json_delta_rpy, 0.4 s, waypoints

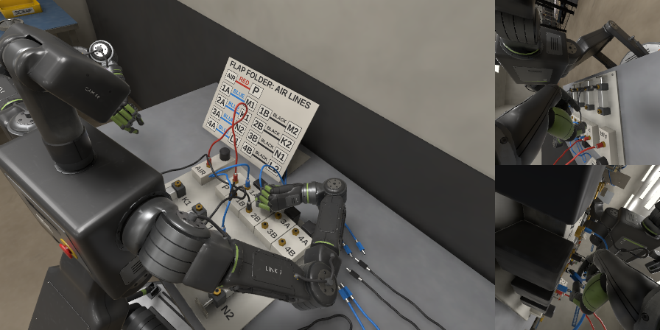R 418 -146 85, 14 94 -31, -99 14 0, 2, tips 18 34 106, 18 57 108, 6 45 63, -10 43 56, -22 42 51. L 292 237 211, 31 -53 -79, 86 50 0, 13, tips 15 -27 124, 15 -67 125, 6 -44 74, -10 -41 66, -21 -39 60. Base. Camera -120 -462 826, 58 40 -71, 61 -79 6

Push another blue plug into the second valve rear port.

{"right": {"position": {"x": 3.2, "y": 6.2, "z": -0.9}, "grip": 0.00, "thumb": {"thumb_x": 0.5, "thumb_y": 7.1, "thumb_z": -2.9}, "index": {"index_x": 1.1, "index_y": -7.4, "index_z": -4.5}, "middle": {"middle_x": 0.0, "middle_y": 0.0, "middle_z": 0.1}, "ring": {"ring_x": -0.4, "ring_y": 0.4, "ring_z": 0.2}, "little": {"little_x": 0.4, "little_y": 0.0, "little_z": 0.0}}, "left": {"position": {"x": 0.0, "y": -0.1, "z": 0.0}, "thumb": {"thumb_x": -0.3, "thumb_y": -0.1, "thumb_z": 0.3}, "index": {"index_x": 0.1, "index_y": 0.1, "index_z": 0.2}, "middle": {"middle_x": -0.1, "middle_y": -0.2, "middle_z": 0.3}, "ring": {"ring_x": 0.0, "ring_y": 0.0, "ring_z": -0.6}, "little": {"little_x": 0.2, "little_y": 0.1, "little_z": 0.0}}, "base": {"forward": 0.0, "left": -0.1, "turn_left": 0.0}}
